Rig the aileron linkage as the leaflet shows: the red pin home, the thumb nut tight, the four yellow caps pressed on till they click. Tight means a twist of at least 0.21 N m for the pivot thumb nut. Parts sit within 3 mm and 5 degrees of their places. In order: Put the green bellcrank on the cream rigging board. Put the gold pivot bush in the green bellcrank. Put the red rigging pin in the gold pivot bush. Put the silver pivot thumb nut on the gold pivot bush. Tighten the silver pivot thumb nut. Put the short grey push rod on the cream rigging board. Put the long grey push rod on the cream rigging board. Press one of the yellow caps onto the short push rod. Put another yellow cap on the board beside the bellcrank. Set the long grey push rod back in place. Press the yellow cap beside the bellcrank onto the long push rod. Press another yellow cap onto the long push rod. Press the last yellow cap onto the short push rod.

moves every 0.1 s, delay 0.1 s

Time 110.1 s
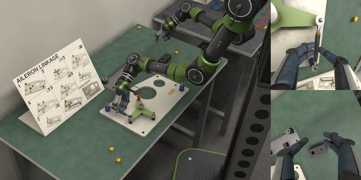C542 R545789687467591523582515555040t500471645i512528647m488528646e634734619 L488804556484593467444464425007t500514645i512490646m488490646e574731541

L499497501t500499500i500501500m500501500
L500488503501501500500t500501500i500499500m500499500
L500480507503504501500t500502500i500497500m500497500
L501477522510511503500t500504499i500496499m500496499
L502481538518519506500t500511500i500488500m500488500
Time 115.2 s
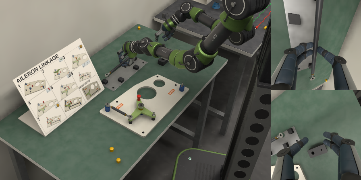C542 R545789687467592523582515555040t500471645i512528647m488528646e634734619 L493796640467590529426456552008t500511645i512486647m488486646e576729551

L543476453504502497500
L545482451502502497500
L547488449
L547492449499500498500
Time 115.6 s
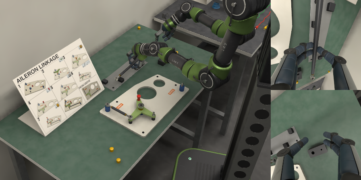C542 R545789687467591523582515555040t500471645i512528647m488528646e634734619 L508789624470590532426457552008t500511645i512486647m488486646e592735531

L547496449499500498500
L547498449498500498500
L547500449
L548500449498500499500
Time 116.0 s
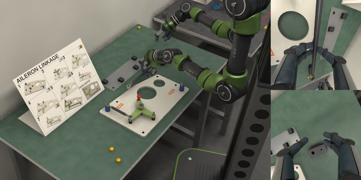C542 R545789687467592523582515555040t500471645i512528647m488528646e634734619 L524788607472591531425459552008t500511645i512486647m488486646e606734514

L548500449497499501500
L548501449497499502500
L547505450497499504500
L544510453497499504500t500488495
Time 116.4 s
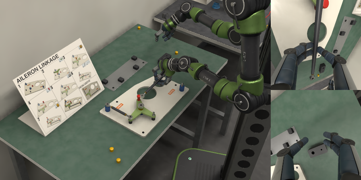C542 R545789687467591523582515555040t500471645i512528647m488528646e634734619 L540789589470591528425460553008t500511645i512486647m488486646e618728495

L536517461498499504500
L526521472499500503500
L515521484500500502500
L508517493
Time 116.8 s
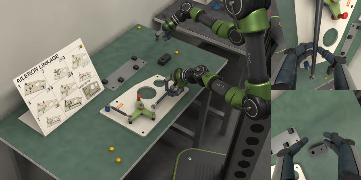C542 R545788687467591523582515555040t500471645i512528647m488528646e634734619 L550795578466590526427457553008t500511645i512486647m488486646e619723483

hold
hold
hold
L501500500
hold
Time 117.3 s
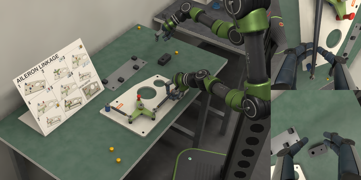C542 R545789687467591523582515555040t500471645i512528647m488528646e634734619 L551798578466590526427457553008t500511645i512486647m488486646e618723482

hold
L499501501500500501500
L498502502
L498503502501500501500
L499503501
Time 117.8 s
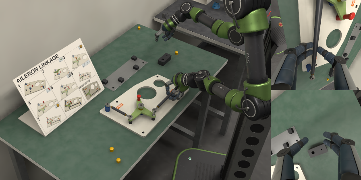C542 R545789687467591523582515555040t500471645i512528647m488528646e634734619 L550799578465590526427457553008t500511645i512486647m488486646e618723483

L500504500
L500505500
L500506499
L501506500
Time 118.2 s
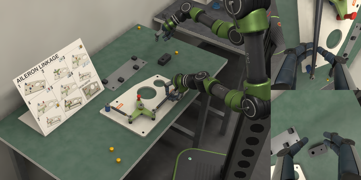C542 R545789687467591523582515555040t500471645i512528647m488528646e634734619 L550800578465590527427456553008t500511645i512486647m488486646e618723484

L501507500
L501507500
L501507500
L501507500
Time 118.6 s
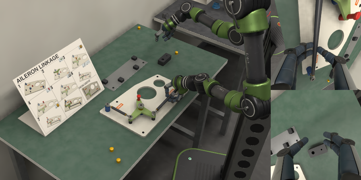C542 R545789687467591523582515555040t500471645i512528647m488528646e634734619 L550803578465590527427456553008t500511645i512486647m488486646e618724485

L501506500
hold
hold
hold
L500500501t500493497i500508497m500507497
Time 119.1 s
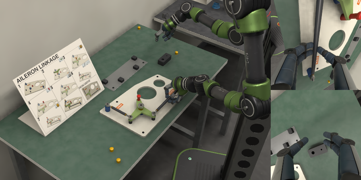C542 R545789687467591523582515555040t500471645i512528647m488528646e634734619 L550804578465590527427456553008t500511645i512486646m488486646e617724485

L500497502t500498499i500502499m500502499
L499489502499499500500t500501500i500499500m500499500
L498479500500499499500t500502500i500498500m500498500
L492471493500497497500t500504500i500497500m500497500
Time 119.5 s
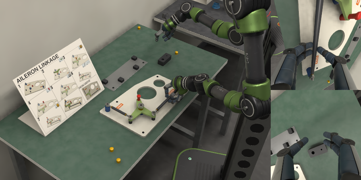C542 R545789687467591523582515555040t500471645i512528647m488528646e634734619 L550802578465590526427456552012t500512645i512483647m488483647e618724484

L486467485500494495500t500507500i500496500m500496500
L478471476500492494500t500515500i500488500m500487500
L473476470500491495500t500514500i500490500m500490500
L465483462499487497500m500494500
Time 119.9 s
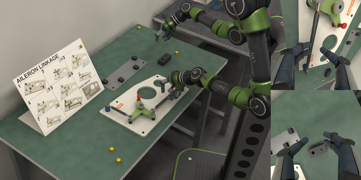C542 R545789687467591523582515555040t500471645i512528647m488528646e634734619 L543792572469592523420462546034t500525646i512474647m488474647e629722488

L459488456498484499500
L455493451498481500500
L453496448498479501500
L453498447498478502500
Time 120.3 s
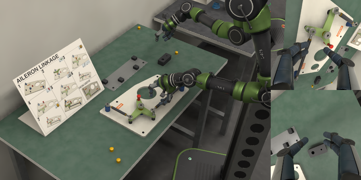C542 R545789687467591523582515555040t500471645i512528647m488528646e634734619 L529789556466593516412463529040t500529645i512472647m488472647e638724504

L452499447499477502500
L453500446500477502500
L453501446500476501500
L453502446501477501500
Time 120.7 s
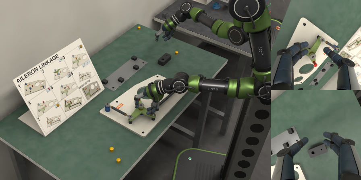C542 R545789687467591523582515555040t500471645i512528647m488528646e634734619 L512789538462592506408461505040t500529645i512472647m488472647e633728518

L452503446501477499500
L452506446502478493500
L451509447504480486500
L451516449505481478500
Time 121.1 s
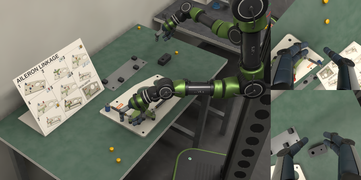C542 R545789687467591523582515555040t500471645i512528647m488528646e634734619 L496791519467594500408468480040t500529645i512472647m488472647e616733525

L454523452505483472500
L462530462504486471500
L473533472503489475500
L486529484501493483500
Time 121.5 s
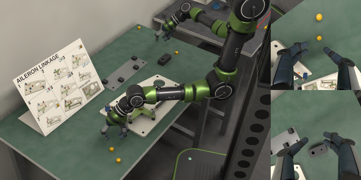C542 R544789687467592523582515555040t500471645i512528647m488528646e634734619 L484799506495600502407496463040t500529645i512472647m488472647e592735524

L495521493500496491500
L501511499
hold
L501500500
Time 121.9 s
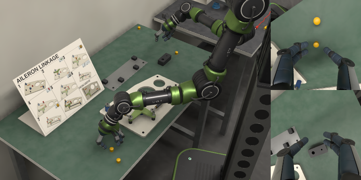C542 R545789687467591523582515555040t500471645i512528647m488528646e634734619 L482806503506600503409507459040t500529645i512472647m488472647e578733521

L500500500500500500500
hold
hold
L500506500t500495500i500506500m500505500
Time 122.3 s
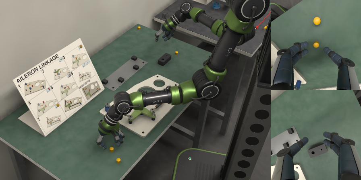C542 R544789687467592523582515555040t500471645i512528647m488528646e634734619 L481807503507600503409507459040t500529645i512472647m488472647e578733521

L500513500500500499500
L500517500t500495500i500506500m500505500
L500515500t500495500i500506500m500505500
L501511500t500495500i500506500m500505500
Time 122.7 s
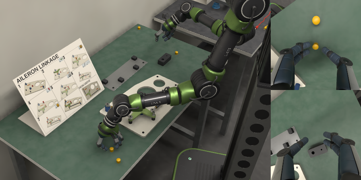C542 R545789687467591523582515555040t500471645i512528647m488528646e634734619 L481811503508600503409508459028t500523645i512479647m488478647e576733521

L500506500t500495500i500506500m500505500
L501503499t500495500i500506500m500505500
Lt500495500i500506500m500505500
Lt500495500i500506500m500505500
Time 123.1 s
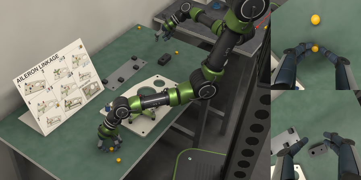C542 R545789687467591523582515555040t500471645i512528647m488528646e634734619 L481813503508600503409508459015t500517645i512486647m488484647e575732521

Lt500495500i500506500m500505500
Lt500499500i500501499m500505500
Lt500501500i500501499m500502500
Lt500495498i500506498m500503499
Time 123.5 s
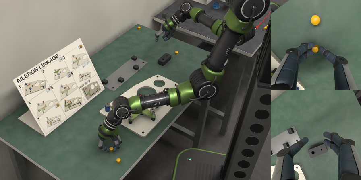C542 R545789687467591523582515555040t500471645i512528647m488528646e634734619 L481813503508600503409508459010t500515646i512488647m488488647e575732521

Lt500490496i500510497m500506497
Li500509497
hold
hold
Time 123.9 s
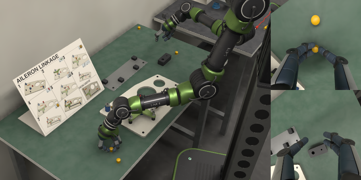C542 R545789687467591523582515555040t500471645i512528647m488528646e634734619 L481813503508600503409508459008t500514645i512490647m488488646e575732521

Lt500491497m500506498
L501499501
Lt500490496m500507497
Li500509497
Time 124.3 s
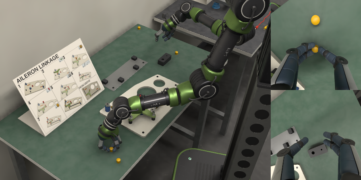C542 R545789687467591523582515555040t500471645i512528647m488528646e634734619 L481813503508600503409508459007t500514645i512490647m488488646e575732521

hold
Li500509496
hold
hold
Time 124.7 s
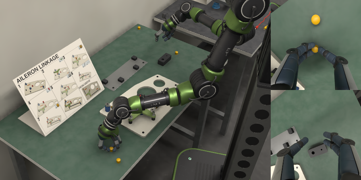C542 R545789687467591523582515555040t500471645i512528647m488528646e634734619 L481813503508600503409508459007t500513645i512490647m488488646e575732521

L502489502499500502500
L504478505499500506500
L511466517497500515500
L520461531497500522500
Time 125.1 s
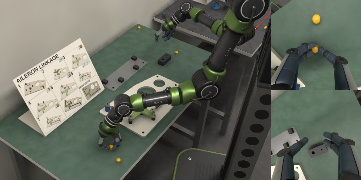C542 R544789687467592523582515555040t500471645i512528647m488528646e634734619 L482808505501600501409501459007t500513645i512490647m488488646e581734522

L528464548498500523500t500489496i500510496m500508497
L533470558501500517500t500488495m500509496
L533480564503500501500
L531488564504500486500
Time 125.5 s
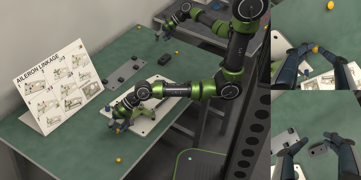C542 R545789687467591523582515555040t500471645i512528647m488528646e634734619 L491797523481598500411483459007t500513645i512490647m488488646e603735524

L526494560504501477500
L523498552503501475500
L517501538502501481500
L512503524501500489500
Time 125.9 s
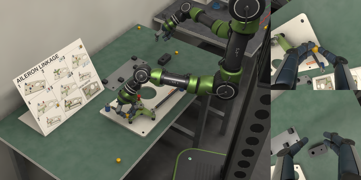C542 R544789687467592523582515555040t500471645i512528647m488528646e634734619 L499796540504600503409505459007t500513645i512490647m488488646e598735524

L508502512
hold
L502500501501500499500
hold
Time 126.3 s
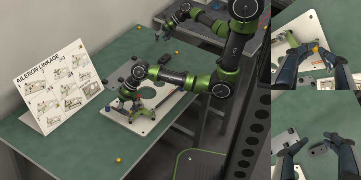C542 R545789687467591523582515555040t500471645i512528647m488528646e634734619 L501796544510599504409510459007t500513645i512490647m488488646e595735525

hold
hold
hold
L502501498498500501500
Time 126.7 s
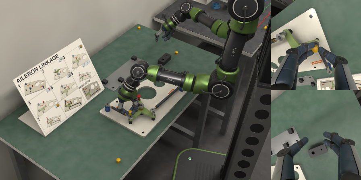C542 R544789687467592523582515555040t500471645i512528647m488528646e634734619 L501796545511599504409511459007t500513645i512490647m488488646e594735525

L503504497496500501500
L503506497
L502507498498500501500
L501508499
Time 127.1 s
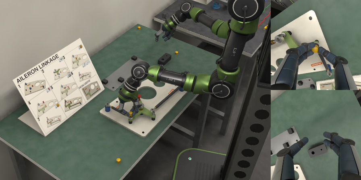C542 R545789687467591523582515555040t500471645i512528647m488528646e634734619 L502798544510600501409509459007t500513645i512490647m488488646e595735525

L501508500
L501508500
L501508499t500492497i500508497m500506498
L501507499
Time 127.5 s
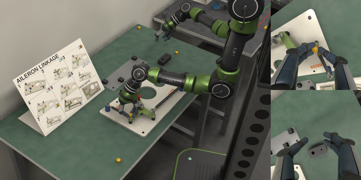C542 R545789687467591523582515555040t500471645i512528647m488528646e634734619 L502801544509600501409509459007t500513645i512490647m488488646e595735525

L501507499t500491497i500509497m500507498
L501507499t500490496i500510496m500508497
Lt500489496i500511496m500510497
hold
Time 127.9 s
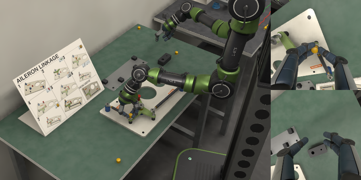C542 R545789687467591523582515555040t500471645i512528647m488528646e634734619 L501801544509600501409508459006t500512644i512490647m488488646e594735525

hold
L501501500t500495498i500506498m500505498
L500496501499500500500t500501500i500501500m500501500
L500488500499500501500t500502500i500499500m500499500
L499479494500499504500t500502500i500497500m500497500
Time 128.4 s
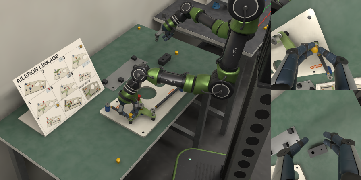C542 R545789687467591523582515555040t500471645i512528647m488528646e634734619 L501800544509600500409508459009t500514644i512488647m488487647e594735525

L496475475501497514500t500503499i500497499m500497499
L494476454502495524500t500508500i500490499m500493499
L493485437500493530500t500513501i500485500m500487500
L492492429498491530500
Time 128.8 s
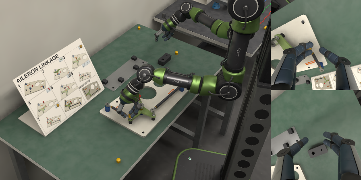C542 R544789687467592523582515555040t500471645i512528647m488528646e634734619 L499793535491600501411493455021t500520644i512482646m488481646e602735523

L489499427496490521500t500507501
L486504426497489508500
L483510426500489491500
L482516428503490478500t500501500
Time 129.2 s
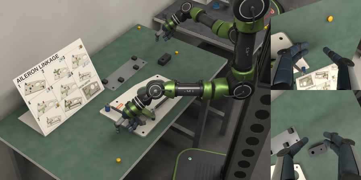C542 R545788687467591523582515555040t500471645i512528647m488528646e634734619 L494794507473596496420476444039t500529645i512472647m488472646e608735525

L484524439506492473500
L488530452507494474500
L494528471506496482500
L498521485504498490500
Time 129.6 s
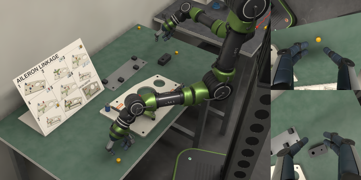C542 R544789687467592523582515555040t500471645i512528647m488528646e634734619 L490803489502600503422504437040t500529645i512472647m488472646e585734521

L501512495
L501505499500500499500
L501501501
hold
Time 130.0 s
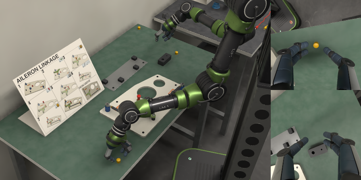C542 R545789687467591523582515555040t500471645i512528647m488528646e634734619 L490806488506600505423508437040t500529645i512472647m488472646e582734520

hold
hold
L501506500t500495500i500506499m500504500
L501513500
